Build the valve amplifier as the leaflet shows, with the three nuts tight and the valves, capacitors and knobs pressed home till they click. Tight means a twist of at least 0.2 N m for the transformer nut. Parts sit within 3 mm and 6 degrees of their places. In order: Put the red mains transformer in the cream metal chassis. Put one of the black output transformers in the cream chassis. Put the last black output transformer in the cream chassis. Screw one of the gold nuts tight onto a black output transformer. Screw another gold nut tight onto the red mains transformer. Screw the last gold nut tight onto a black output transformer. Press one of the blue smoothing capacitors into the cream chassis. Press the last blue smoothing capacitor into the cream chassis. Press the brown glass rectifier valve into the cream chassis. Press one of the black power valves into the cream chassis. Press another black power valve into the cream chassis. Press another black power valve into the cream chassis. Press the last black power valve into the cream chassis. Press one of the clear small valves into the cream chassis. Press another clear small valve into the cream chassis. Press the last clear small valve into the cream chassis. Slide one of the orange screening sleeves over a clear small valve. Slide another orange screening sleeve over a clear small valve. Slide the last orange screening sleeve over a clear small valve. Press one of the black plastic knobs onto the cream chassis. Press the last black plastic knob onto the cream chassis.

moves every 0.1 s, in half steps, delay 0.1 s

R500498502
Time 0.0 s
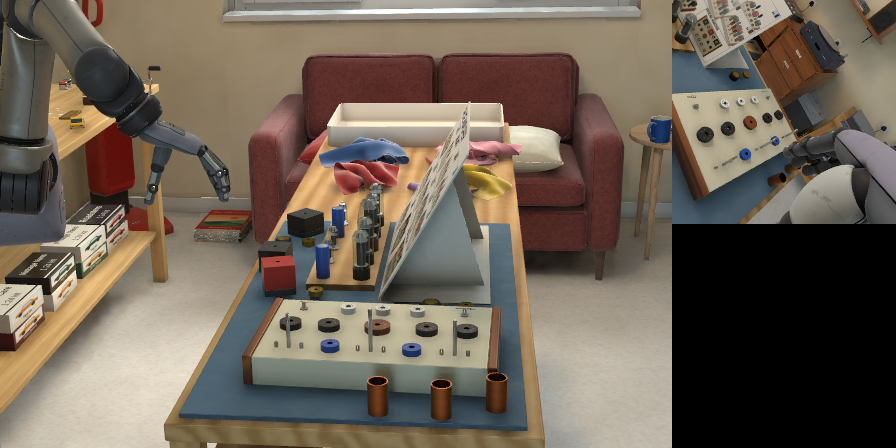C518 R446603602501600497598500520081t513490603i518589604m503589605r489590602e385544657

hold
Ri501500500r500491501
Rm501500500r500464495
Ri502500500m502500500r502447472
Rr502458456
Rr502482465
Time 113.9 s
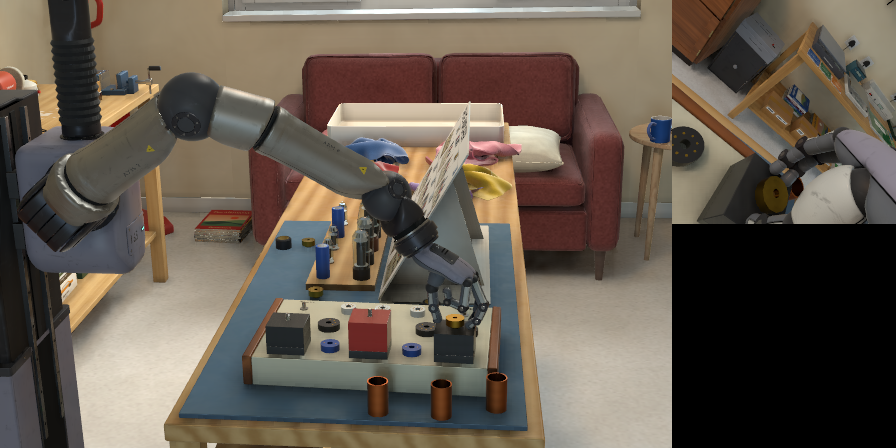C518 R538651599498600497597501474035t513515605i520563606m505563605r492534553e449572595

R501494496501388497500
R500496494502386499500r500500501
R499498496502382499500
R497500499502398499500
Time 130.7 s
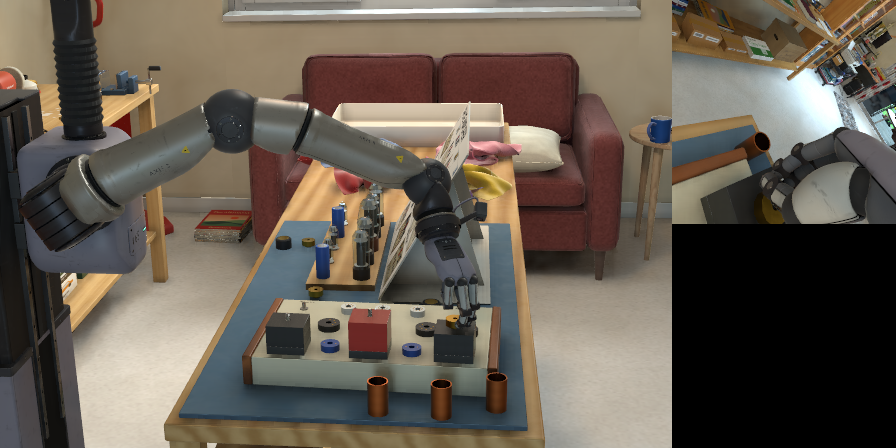C518 R539650597498600498528499404000t523543599i520549604m505551604r492536547e460580619

R489502510t491474506i501512501m500511501r500499504
Rt490472506i500511501m500511501r500499505
Rt488471505m500506501r500499505
Rt487476501i500503500m500502500
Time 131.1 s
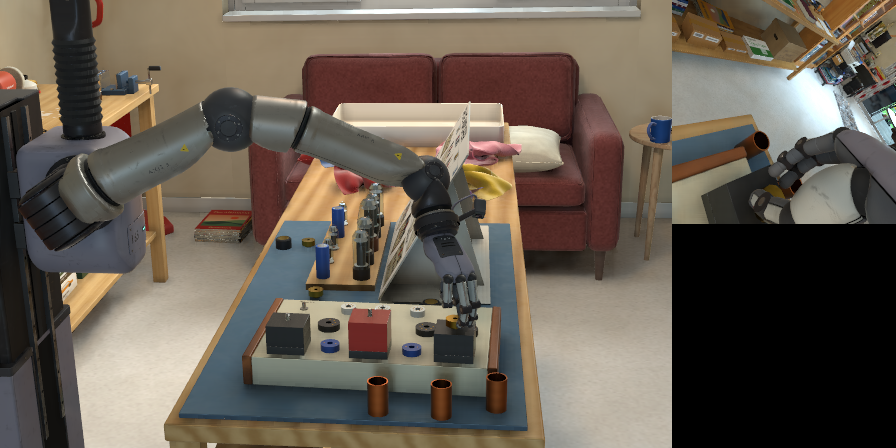C518 R538650598498600498528499404026t518522604i520561605m505562605r492534553e460580619

Rt495493499
Rt500503500
Rt503507500
hold
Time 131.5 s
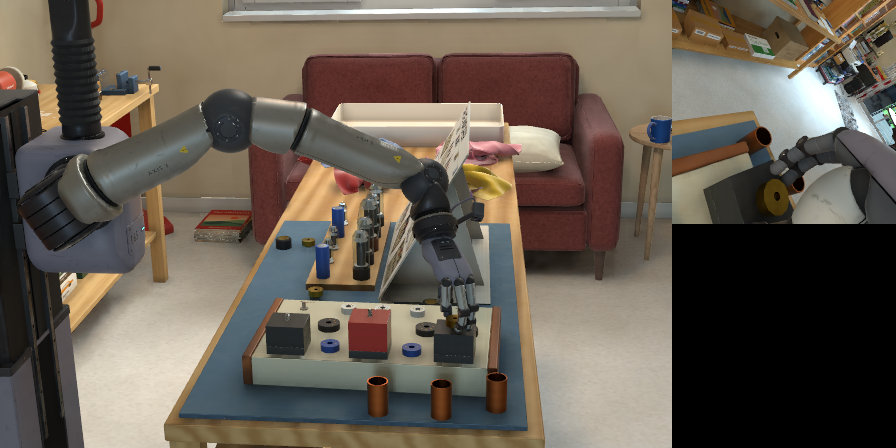C518 R538651598497600499528499404038t511512604i520563605m505563605r492534555e460580619

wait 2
R496498501500498500500t500501500
R494498502500490500500
R494498502500456500500e479464475
R496498501500416500500
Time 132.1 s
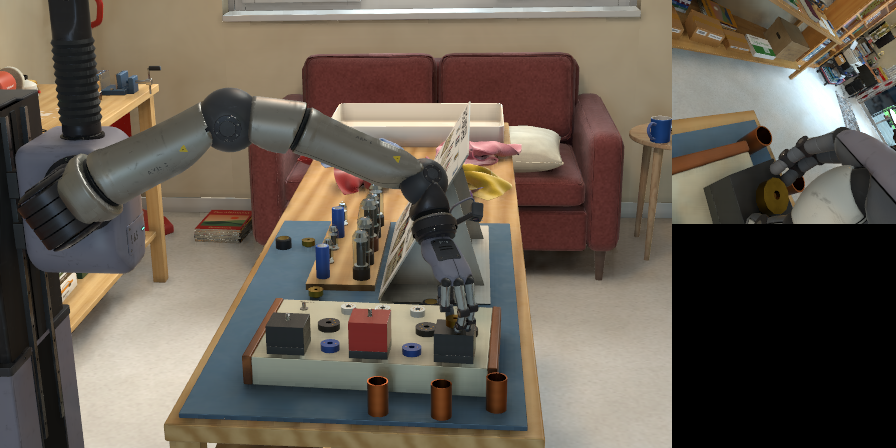C518 R538651598497600499529500404034t513516604i520563605m505563605r492534555e459580619

R496498501500386500500
R497498503500374500500
R497498505502370499500e456486375
R497498505502378499500
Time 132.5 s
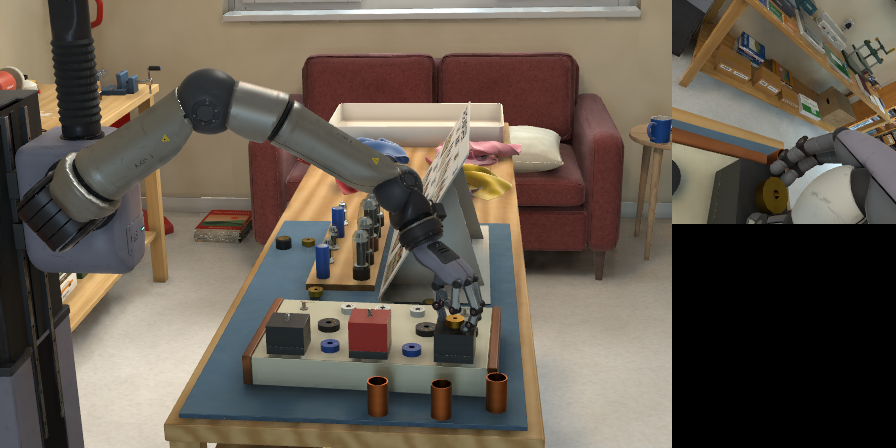C518 R538651598498600497577500436034t513516604i520563605m505563605r492534555e453571610

R498496501501414497500
R499496498499456498500
hold
hold
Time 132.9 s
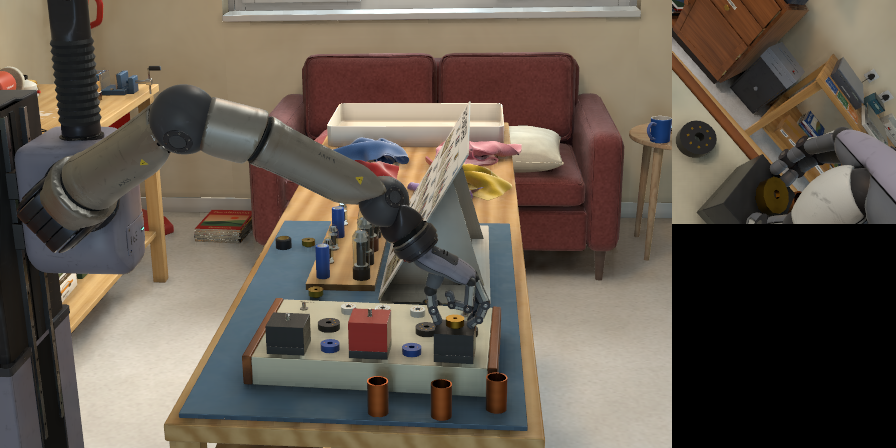C518 R538651598500600497599500487034t513516604i520563605m505563605r492534555e448573591

hold
hold
hold
hold
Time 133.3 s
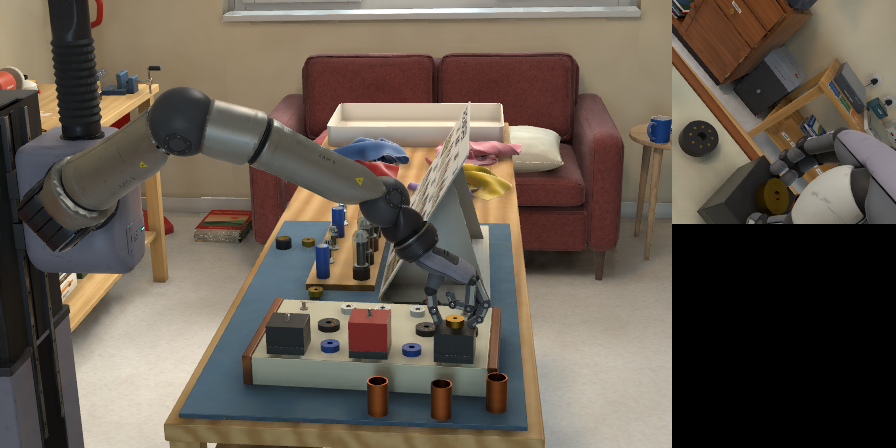C518 R538651599500600496599500488034t513516604i520563605m505563605r492534555e448574590

hold
R496498501
hold
hold
hold
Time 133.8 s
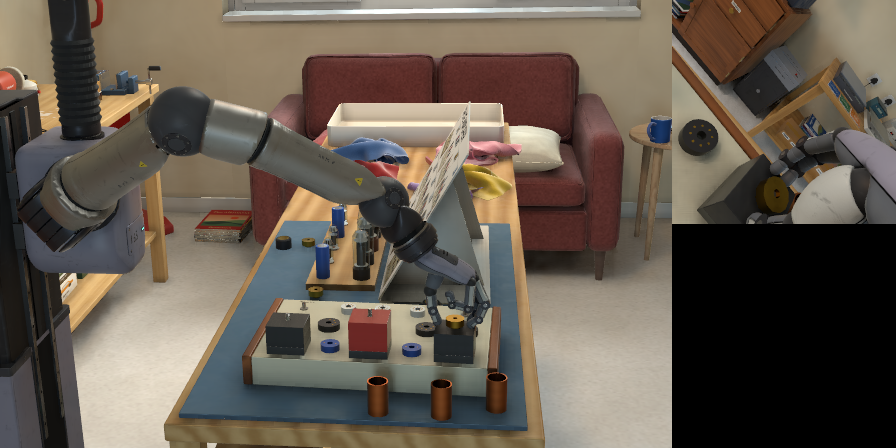C518 R538651598500600496599500488034t513516604i520563605m505563605r492534555e448574590

R501496502t500504500i500496500m500496500
R503496503t500510500i500489500m500490500
R501496504500502500500t501509499i500496500m500496499r500500499
R499498504500506500500t500501500i500498500m500498500r499500500
R499498504500524500500t500505499i499497499m500497499
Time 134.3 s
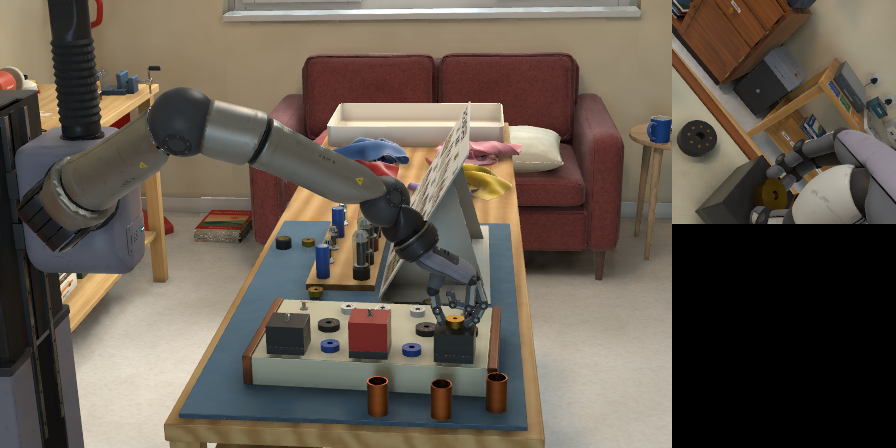C518 R538651598500600496599500488022t513522605i520556605m505557605r492534555e448574590

R501496504500542500500t502518495i499490498m499489497r500500499
R501496502500556500500t504531487i498484495m499484493r500500497e517480570
R501496502499562498500t506534484i498483494m499483492
R501496502499564498500t508534484m500483492r500500498
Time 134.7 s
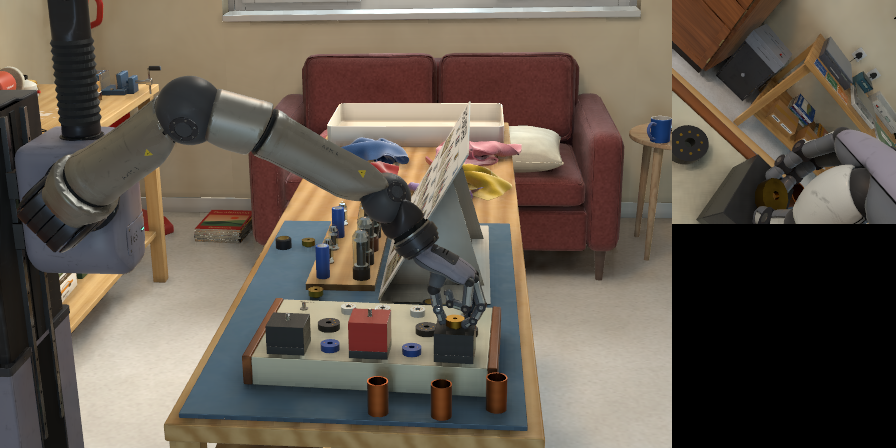C518 R538651599499600497595500468018t510523604i520553605m505555605r491534554e450571598

R501496502497564499500i497484494r500500498
R501496502498564501500t512532485i497486494r500500498e522514552
R500496500500564500500t514529488i497489496m497485494r500500498
R500496500500564500500t517524491i497492497m497487495r500501498
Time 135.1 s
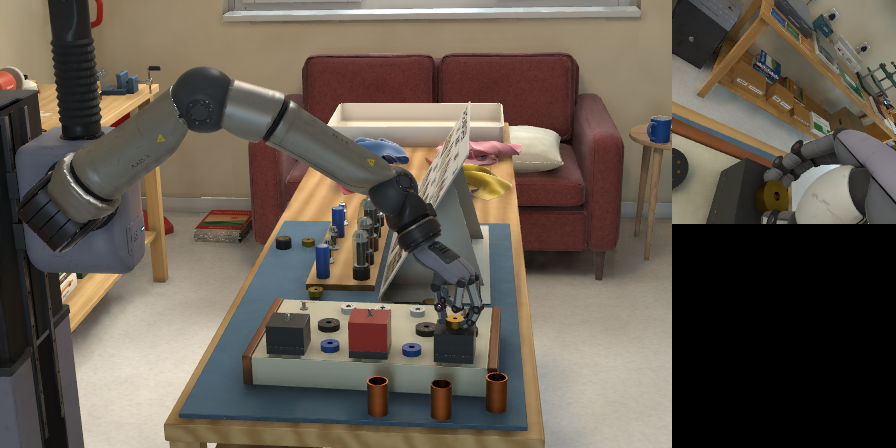C518 R538651598498600497576500436016t503525603i521551604m508555605r491534551e453571610

R497496499500560500500t516521493i498495498m497488495r500501498
R495498497498542501500t511517494i499498499m498489496r500501498
Rt503511497r500501498
Rt494505498i500498499m499490496
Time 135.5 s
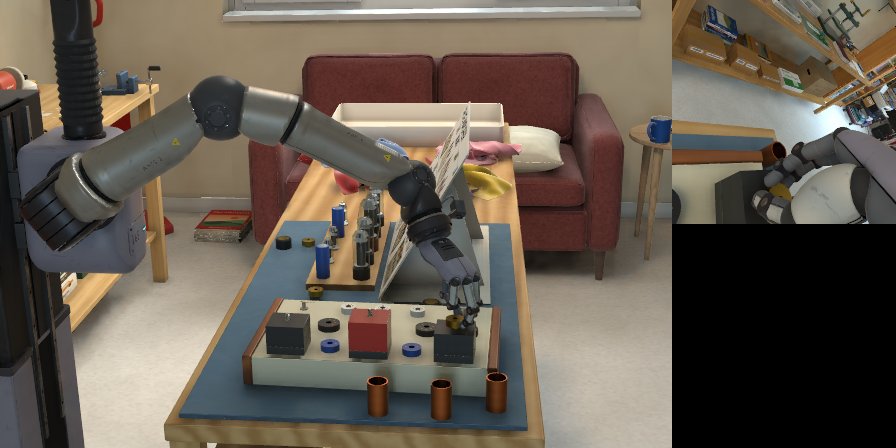C518 R539651599498600498551500414005t520534601i519548603m506556606r491535548e457575616

Rt494504498r500501499
R489498497501502502500t494506498i499496499m500488496
hold
Rt495507498
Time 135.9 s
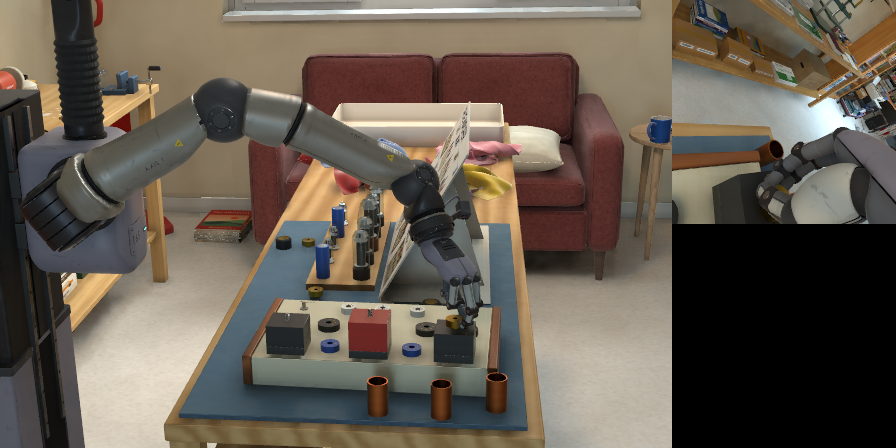C518 R539651599498600498548499412002t520536600i519547603m506555606r491536547e457576616

R487500498t495505498
Rt494500500i500501500m499493497r500499502
Rt493488503i501509502m499501499r500499504
Rt492481503i501515502m499507499r500498508
R489500497t492480503i501514501m499507499
